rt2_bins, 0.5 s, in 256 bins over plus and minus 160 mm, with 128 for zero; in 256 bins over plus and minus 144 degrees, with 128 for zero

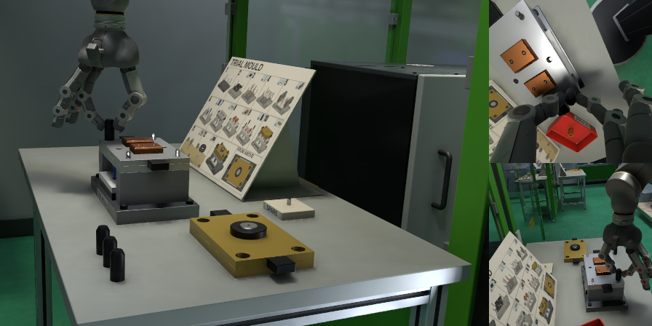R 469 -73 149, 0 0 -100, -73 69 0, 15, tips 0 -20 175, 30 95 176, 0 19 177, -30 95 176. Camera 41 -1190 340, 55 81 -22, 83 -55 5

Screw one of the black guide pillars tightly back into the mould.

0 127 128 128 128 128 163 226 128 126 128 128 128 128 128 131 129 128 128 128
